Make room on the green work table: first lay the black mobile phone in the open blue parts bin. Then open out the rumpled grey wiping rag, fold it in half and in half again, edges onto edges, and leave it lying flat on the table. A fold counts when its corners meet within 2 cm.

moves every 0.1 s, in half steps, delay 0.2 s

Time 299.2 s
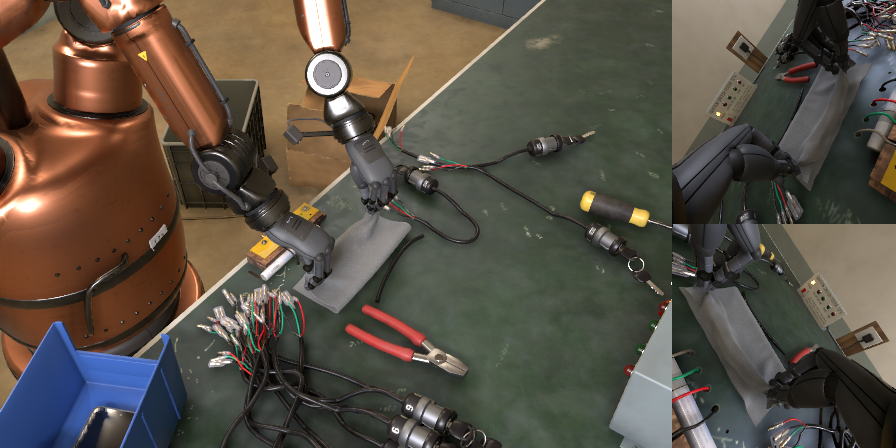C544 R484681416502600499592498462000t514534606i520544606m503539606r489538603e421573439 L505682449501600498440502580000t513465606i515458605m506462605r489462602e474574511

R500504498 L500504500
hold
hold
hold
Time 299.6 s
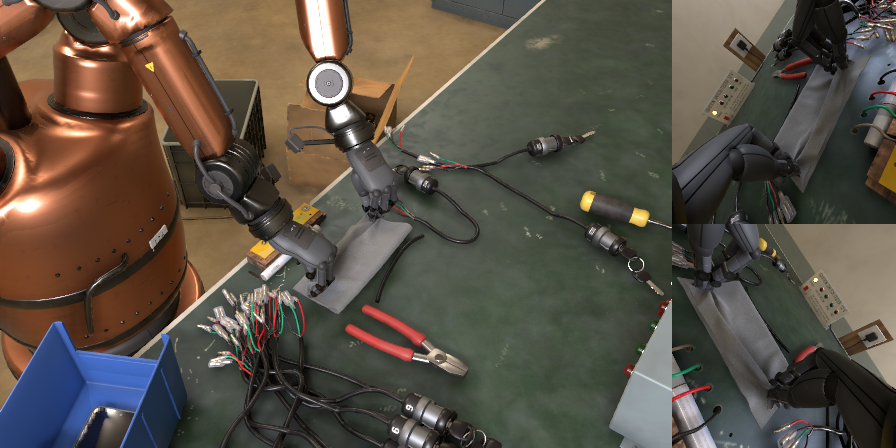C544 R485683415502600499592498462000t514534606i520544606m503539606r489538603e422574438 L505684449501600498440502580000t513465606i515458605m506462605r489462602e475575511

R502488499 L502486499
R505476497 L505476497
R508472492 L508474492
R513476489 L513476489
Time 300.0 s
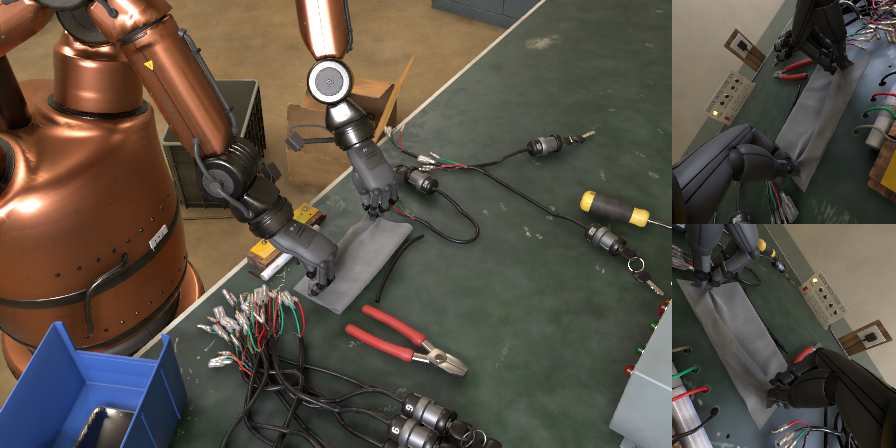C544 R485681415502600499592498462000t514534606i520544606m503539606r489538603e421572438 L506682448501600498440502580000t513465606i515458605m506462605r489462602e474573511

R515484487 L520484486
R512492491 L522490485
R505502495 L512500491
R498510501 L500508498
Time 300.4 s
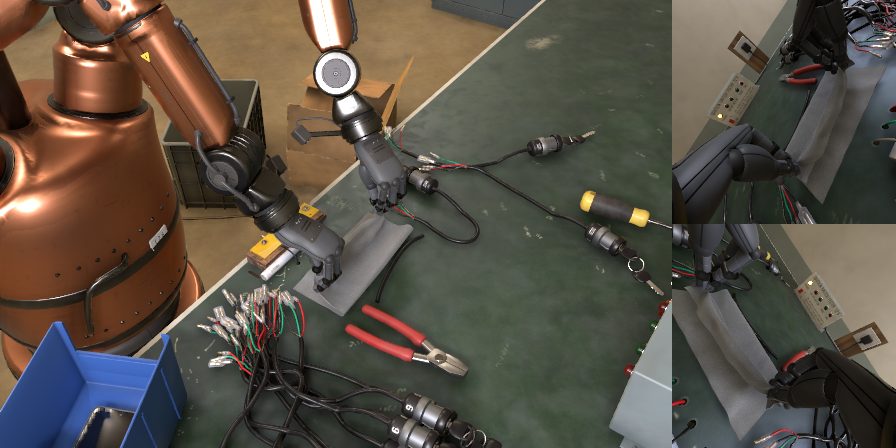C544 R488677413502600499592498462000t514534606i520544606m503539606r489538603e421571436 L510678445501600498440502580000t513465606i515458605m506462605r489462602e474571508

R490516508 L490516508
R485518511 L485518513
R490520506 L487520511
R498522501 L492520506
